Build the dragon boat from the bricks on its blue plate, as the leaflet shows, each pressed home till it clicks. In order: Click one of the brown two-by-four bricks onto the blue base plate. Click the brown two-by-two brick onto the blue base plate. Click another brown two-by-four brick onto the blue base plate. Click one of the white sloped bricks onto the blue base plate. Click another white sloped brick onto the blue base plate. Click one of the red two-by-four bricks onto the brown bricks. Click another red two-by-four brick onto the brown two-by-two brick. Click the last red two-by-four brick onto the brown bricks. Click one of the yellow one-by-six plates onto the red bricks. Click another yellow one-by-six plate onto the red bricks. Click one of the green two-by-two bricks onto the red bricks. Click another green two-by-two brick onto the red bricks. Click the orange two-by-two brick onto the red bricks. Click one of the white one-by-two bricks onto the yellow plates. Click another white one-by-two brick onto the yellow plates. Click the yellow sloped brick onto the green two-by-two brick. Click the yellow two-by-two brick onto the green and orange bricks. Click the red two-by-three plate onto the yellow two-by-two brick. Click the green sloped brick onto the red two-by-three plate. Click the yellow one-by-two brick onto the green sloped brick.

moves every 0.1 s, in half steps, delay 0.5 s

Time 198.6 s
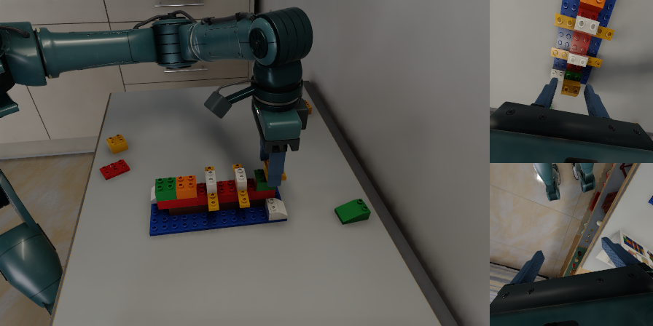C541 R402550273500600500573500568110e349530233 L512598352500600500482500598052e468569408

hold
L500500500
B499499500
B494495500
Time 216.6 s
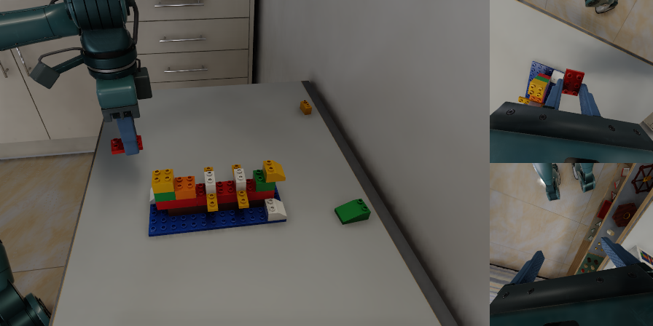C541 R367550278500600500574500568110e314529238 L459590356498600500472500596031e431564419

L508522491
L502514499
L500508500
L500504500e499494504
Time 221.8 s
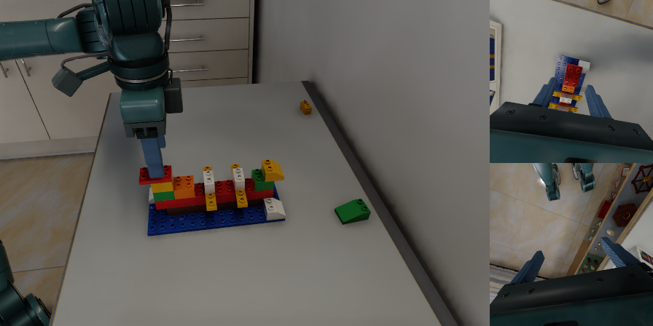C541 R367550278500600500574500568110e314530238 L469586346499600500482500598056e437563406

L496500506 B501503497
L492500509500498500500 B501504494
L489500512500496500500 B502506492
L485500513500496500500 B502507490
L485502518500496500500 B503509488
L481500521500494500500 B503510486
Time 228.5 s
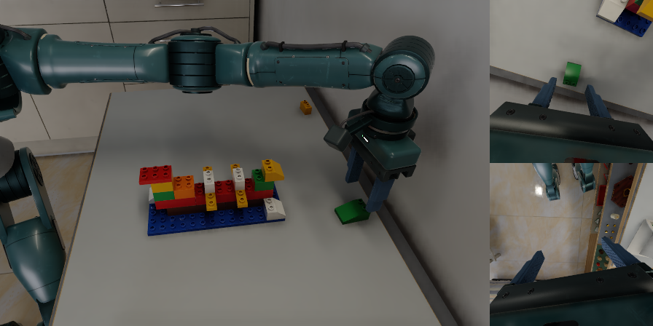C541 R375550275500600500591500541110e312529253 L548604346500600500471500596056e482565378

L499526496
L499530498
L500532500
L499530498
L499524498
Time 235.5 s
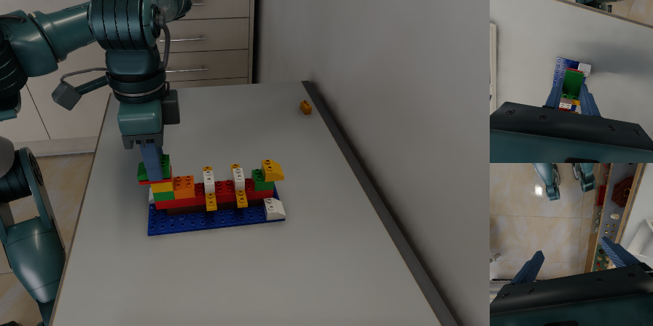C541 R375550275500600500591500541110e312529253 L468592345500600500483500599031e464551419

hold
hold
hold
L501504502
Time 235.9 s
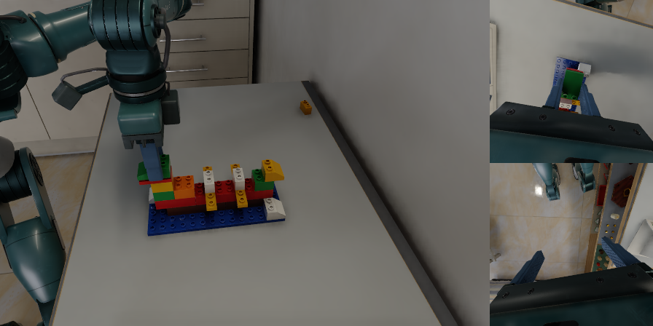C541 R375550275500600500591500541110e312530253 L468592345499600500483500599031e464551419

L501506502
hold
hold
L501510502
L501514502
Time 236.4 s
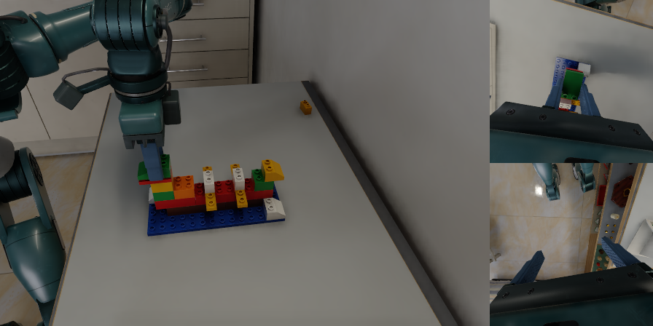C541 R375550275500600500591500541110e312529253 L468592346499600500483500598031e464551419

L501518502
L501520502
hold
hold
hold
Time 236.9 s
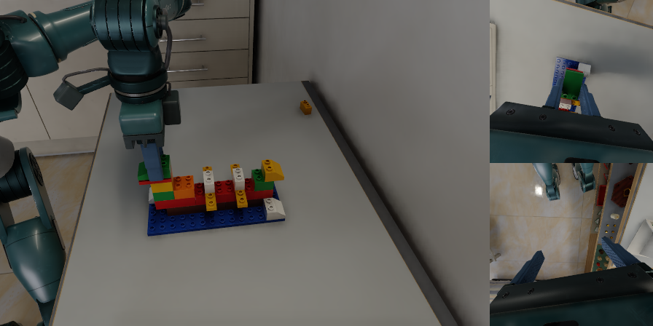C541 R375550275500600500591500541110e312529253 L468592346499600499483501598031e463551420

L501510502
L501506502
L501500502
L501494502
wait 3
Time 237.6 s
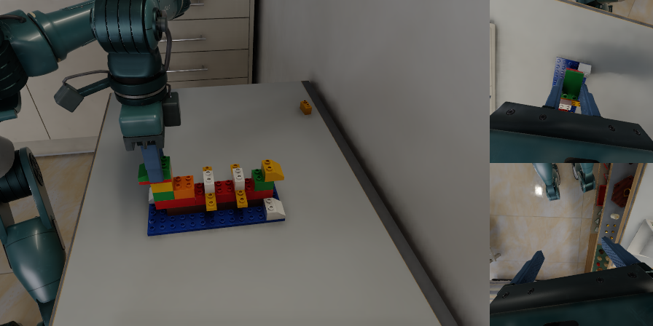C541 R375550275500600500591500541110e312530253 L468593345499600499483501598031e463551420

L500502500
L500506500500500500525
hold
hold
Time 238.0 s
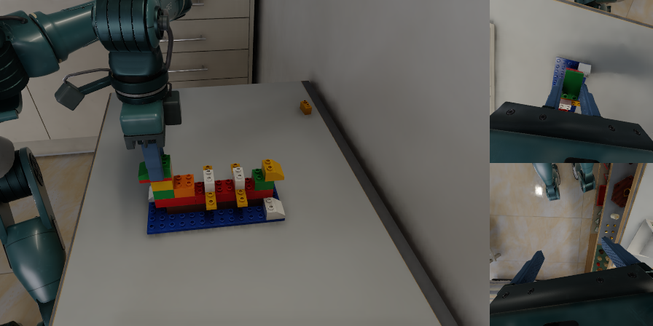C541 R375550275500600500591500541110e312529253 L468592346499600500483500599031e463551419

hold
hold
hold
L500498500
L500488500
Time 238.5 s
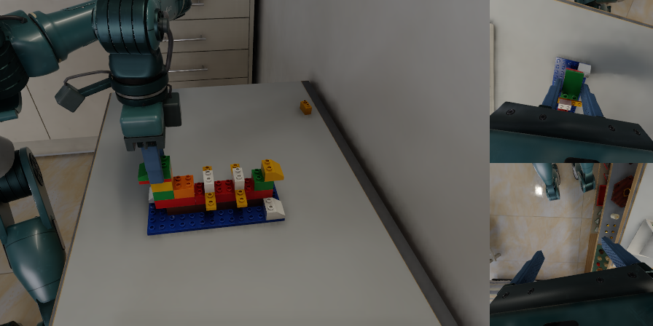C541 R375550275500600500591500541110e312529253 L468593346499600500483500599046e463551420

L500474500
L499462498
L499458498
L502472499
hold
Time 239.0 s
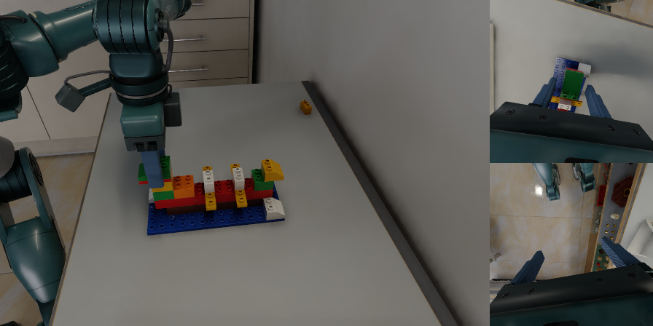C541 R375550275500600500591500541110e312529253 L468593346499600500483500599056e463551419

L500500500
hold
L501500502
L511502513
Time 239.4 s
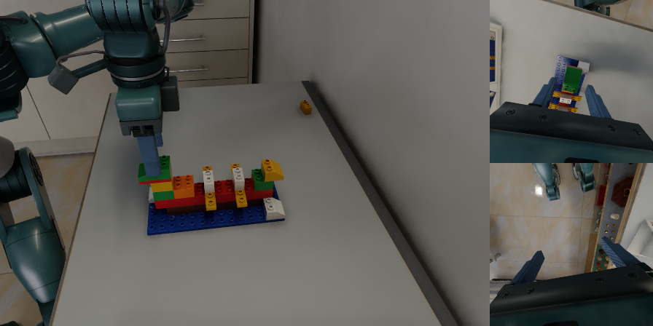C541 R375550275500600500591500541110e312529253 L468585346499600500483500598056e465551417

L521504525500498500500
L529504537
L535504543499498498500
L540506552501498497500
L546508557500496500500
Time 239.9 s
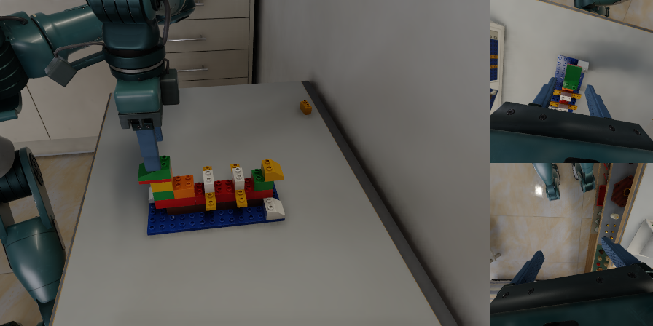C541 R375550275500600500591500541110e312529253 L469585347499600500483500599056e464551418

L552510563500496500500
L556510568
L559510571500498500500
L565510576502496499500
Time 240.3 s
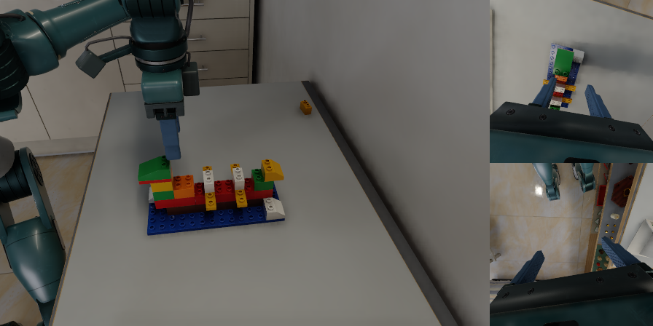C541 R375550275500600500591500541110e312529253 L476586355499600500481500598056e457549426

L568510579e480504515
L568510581501496497500
L568510581500496500500
L568508581
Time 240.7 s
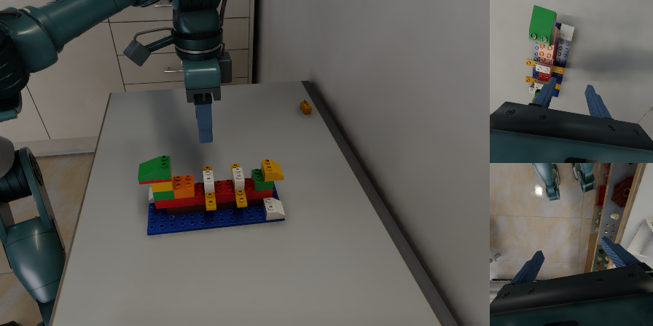C541 R375550275500600500591500541110e312529253 L488588369499600500479500598056e449547432

L566510580500498500500
L566510580501496497500
L565510576
L564510574502496499500
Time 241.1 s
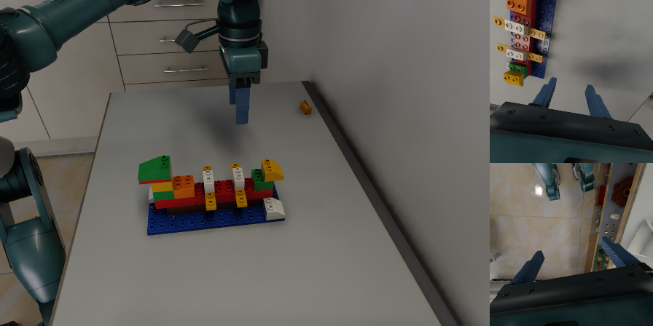C541 R375550275500600500591500541110e312530253 L502590386499600500476500597056e446547434

L562518568
L558524563
L553530554499498498500
L549534547499496498500
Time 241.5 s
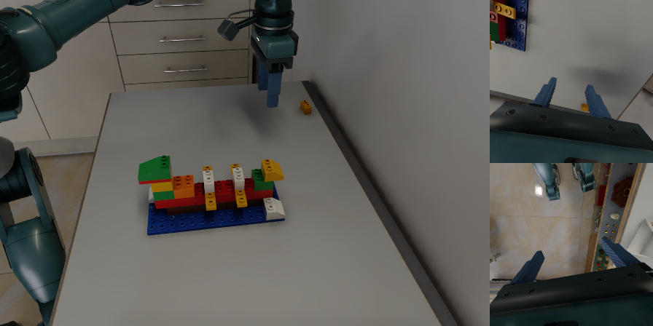C541 R375550275500600500591500541110e312530253 L516592403499600500474500597056e448548433

L544536538
L538532534502498499500
L532528527
L524524524502498499500
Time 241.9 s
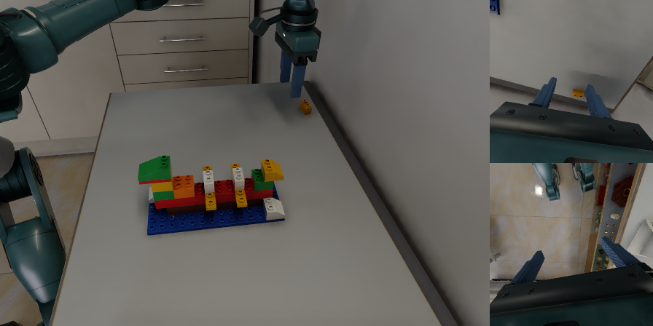C541 R375550275500600500591500541110e312530253 L528597416499600500473500596056e454549428

L515516514
hold
hold
hold
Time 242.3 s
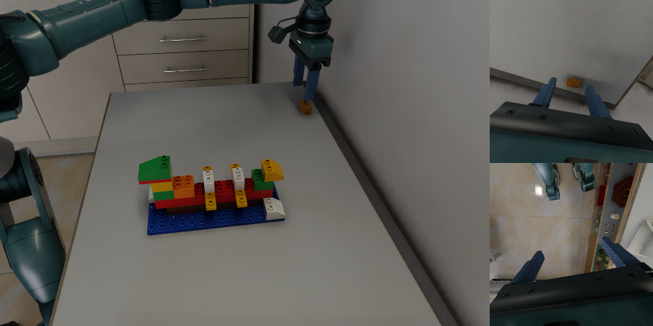C541 R375550275500600500591500541110e312530253 L536603424499600500471500596056e461552423

L502506499
L501514497499498498500
L501522497
L500524500
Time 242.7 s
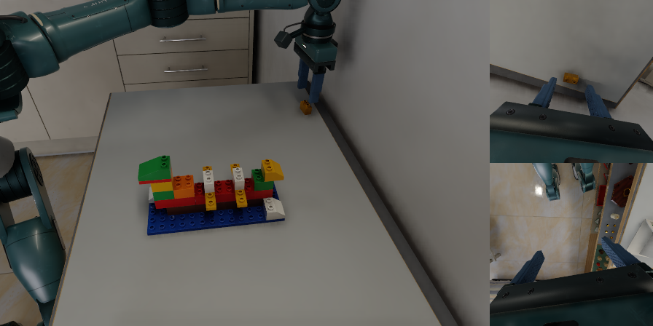C541 R375550275500600500591500541110e312530253 L537605426499600500470499596056e463553421

L500526500
L500526500
L500524500
L499518498
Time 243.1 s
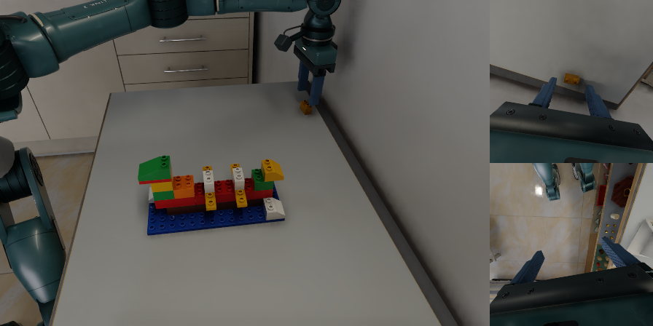C541 R375550275500600500591500541110e312530253 L538608425500600500470500595056e462554421

L499510498
hold
hold
L500500500501500502466
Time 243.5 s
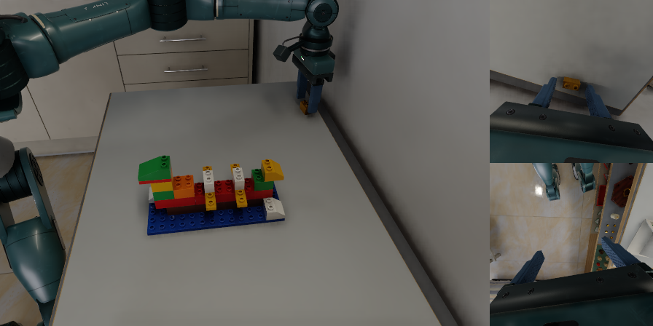C541 R375550275500600500591500541110e312530253 L538613426500600500470500595056e462556421

hold
L501500502500500500500
hold
hold
hold
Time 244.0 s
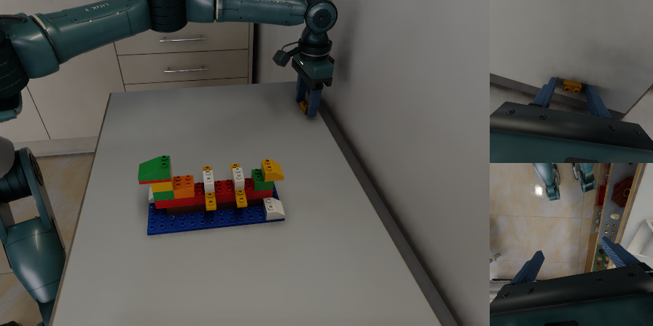C541 R375550275500600500591500541110e312530253 L538615425500600500470500595056e462556421

hold
hold
L500486500
L498470501
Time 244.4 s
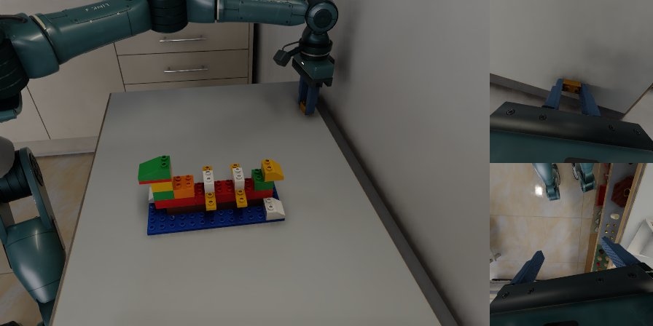C541 R375550275500600500591500541110e312530253 L538615426499600500470500595031e463556421

L497458499
L496456495
L489456485
L477460474500502500500
L466468461
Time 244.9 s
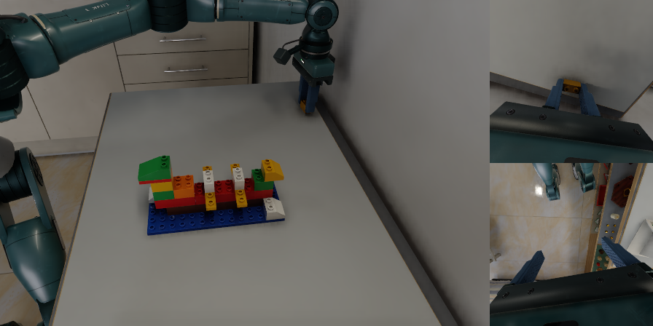C541 R375550275500600500591500541110e312530253 L538612426499600500470500595031e462555421

L459474450498502501500
L452478444498504501500
L450478443
L446476438499504503500e471496522
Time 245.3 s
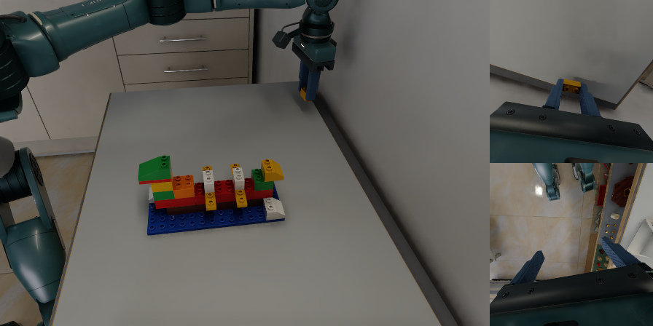C541 R375550275500600500591500541110e312530253 L535602423500600501470499595031e460552424

L443474434499504503500
L443474434
L441474435500504500500
L438474432
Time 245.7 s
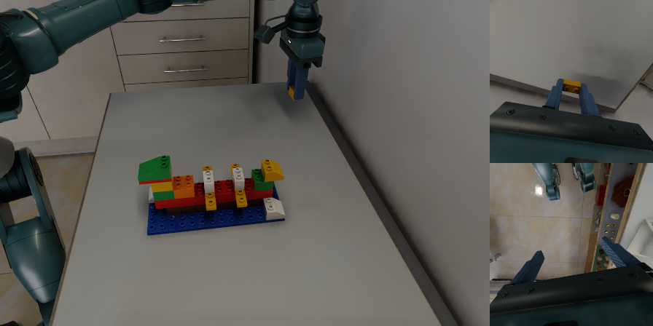C541 R375550275500600500591500541110e312530253 L526597412500600501472500596031e453549430

L437474430498504501500
L439474434499504503500
L441474435499504503500e495478497
L440476433499504503500
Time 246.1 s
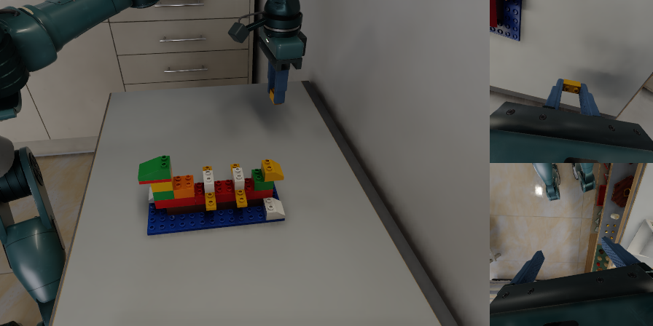C541 R375550275500600500591500541110e312529253 L514592398500600501475499597031e448548433

L442476431498504501500
L444480430498504501500
L446486429e515480482
L448490431501504502500e514470479
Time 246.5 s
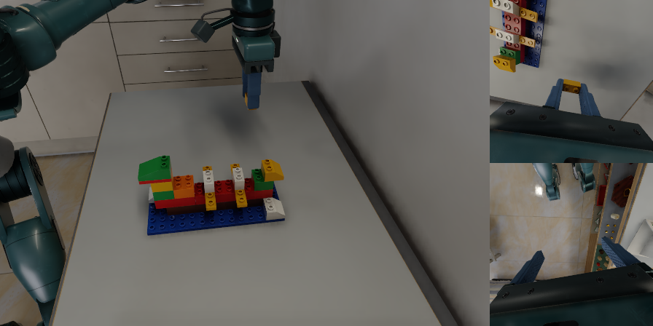C541 R375550275500600500591500541110e312529253 L501586384500600501477499597031e446545434

L451492432
L455490439498504501500
L459490444
L462490447498502501500
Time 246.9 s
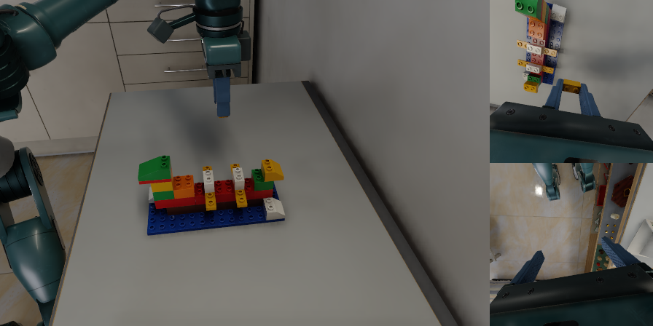C541 R375550275500600500591500541110e312529253 L489582370500600500479500598031e448542431

L464494448
L469500455
L473506462
L481516475
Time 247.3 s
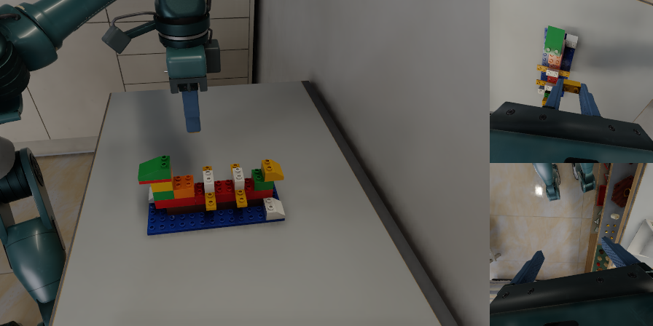C541 R375550275500600500591500541110e312530254 L479580357500600500482500598031e453539426

L489524487
L497522497
L502514499
L502508499
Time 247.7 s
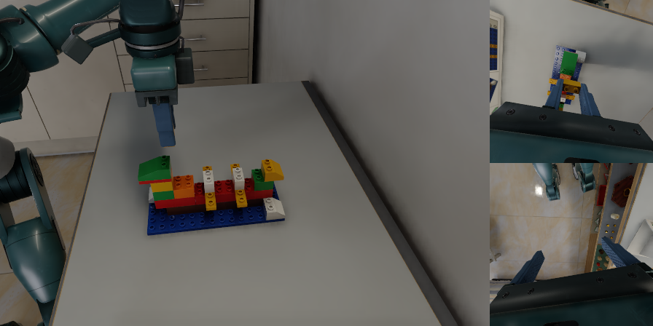C541 R375550275500600500591500541110e312530254 L472580348500600500482500598031e460541420

L500506500
hold
hold
hold
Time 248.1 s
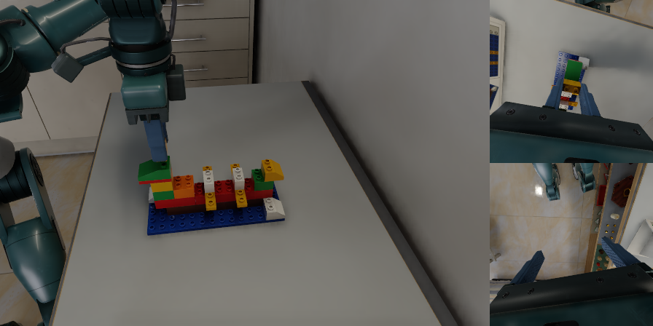C541 R375550275500600500591500541110e312530254 L471584346499600500482500598031e460541419

L502504499500502500500
L503508501
L502510499
L500508500
L499508498
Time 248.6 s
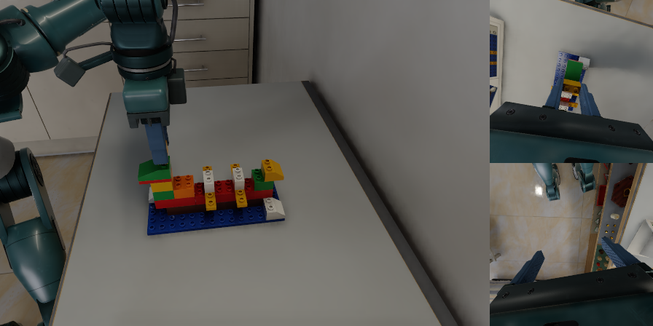C541 R375550275500600500591500541110e312530254 L471585346499600500482500598031e460541420

L500510500
hold
hold
hold
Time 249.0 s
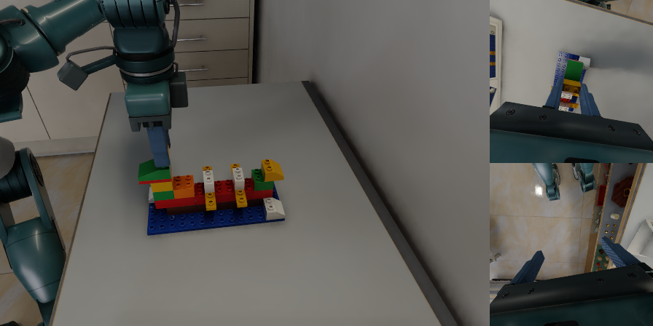C541 R375550275500600500591500541110e312530254 L471586346499600500483500599031e460541420

L500506500
L500508500
L500510500
L500512500
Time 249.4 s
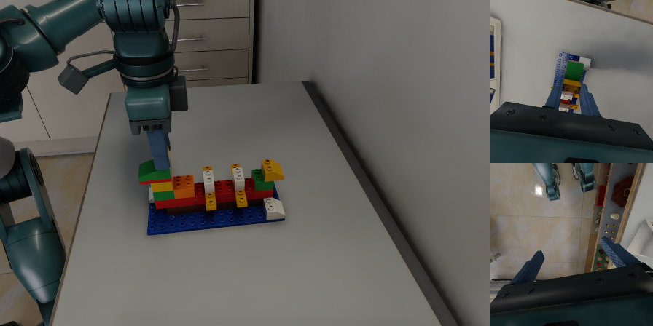C541 R375550275500600500591500541110e312530254 L471587346500600500483500599031e460541420

hold
hold
L500508500
L500504500
L500498500
L500494500
hold
L500496500
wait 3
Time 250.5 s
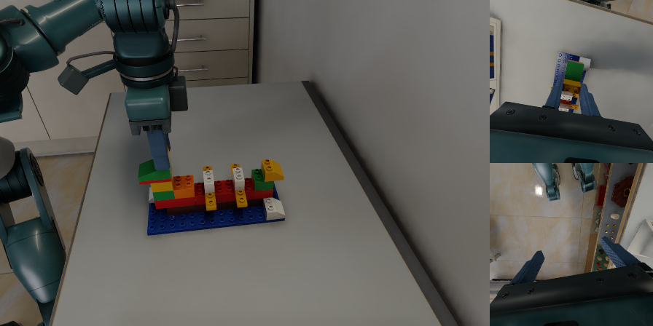C541 R375550275500600500591500541110e312530254 L471587346499600500483500599031e460541420

L500502500
L500506500500500500530
L501506502
hold
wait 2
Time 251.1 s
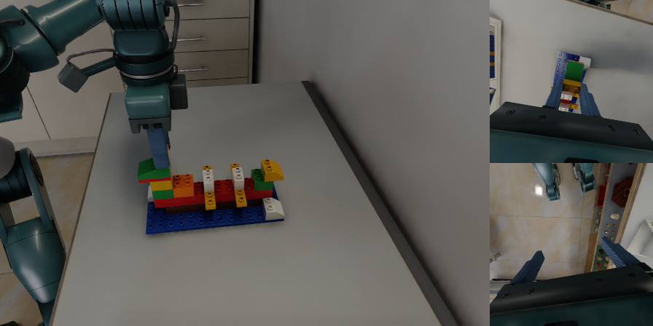C541 R375550275500600500591500541110e312530254 L471587346499600500483500599031e460541420

hold
L500498500
L500484500
L500468500
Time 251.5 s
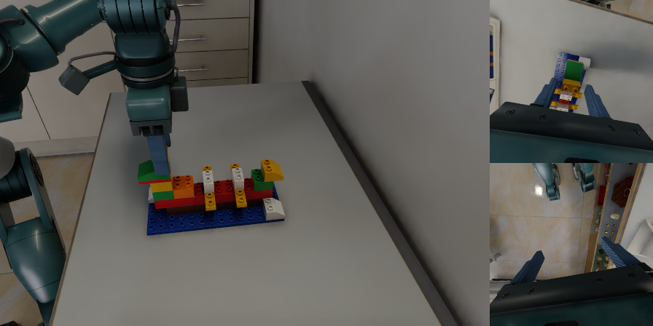C541 R375550275500600500591500541110e312530254 L471588346499600500483500599061e460541420

L498454501
L498450501
L498466501
hold
hold
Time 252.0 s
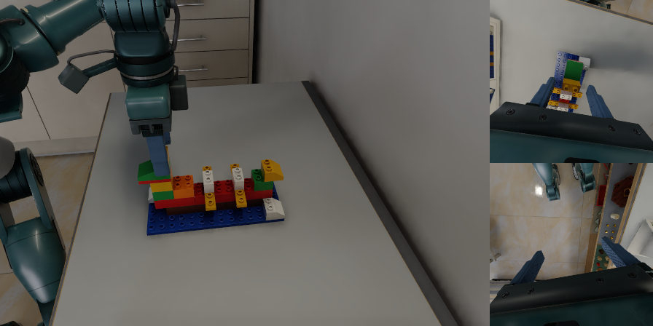C541 R375550275500600500591500541110e312530254 L471585346499600500483500599061e460541420

hold
L502492518500502500540e478476516
L504482539500506500540e454464532
L507476561500508500540
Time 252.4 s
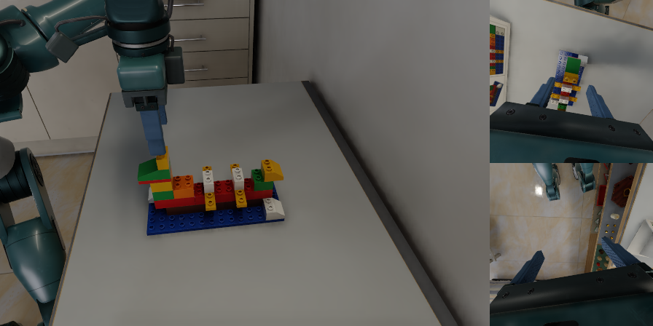C541 R375550275500600500591500541110e312530254 L471577347499600500483500599061e461540419

L510480575500508500535e428484551
L513484591500510500500
L514490601500510500500
L517494604500510500500
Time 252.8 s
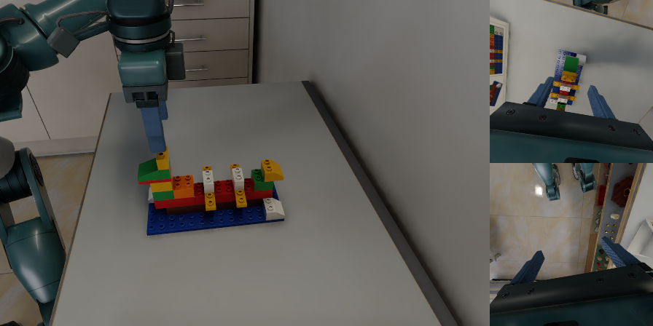C541 R375550275500600500591500541110e312529253 L471576350499600500485500599075e456536422

L518498601502510499500
L516498594502510499500
L513498584502508499500
L511498572502508499500
